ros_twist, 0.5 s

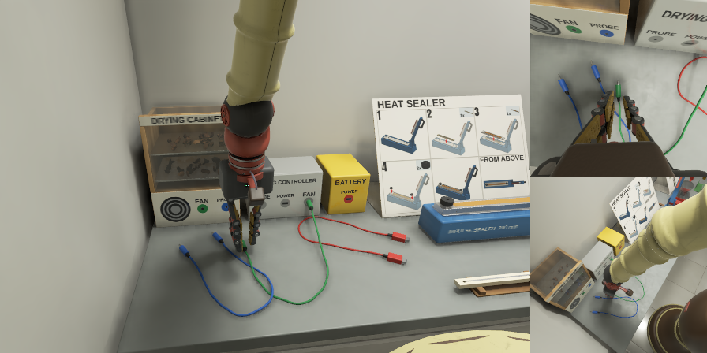R 570 161 43, 15 3 -99, 15 -99 0, 18. Base. Camera -5 203 461, 89 -13 -44, -14 -99 0

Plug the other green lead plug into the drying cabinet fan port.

twist: {linear: {x: 0.016, y: 0.003, z: -0.006}, angular: {x: 0.00, y: -0.01, z: -0.02}}
gripper: {position: 0.018}
cmd_vel: {linear: {x: 0.000, y: 0.000}, angular: {z: 0.000}}
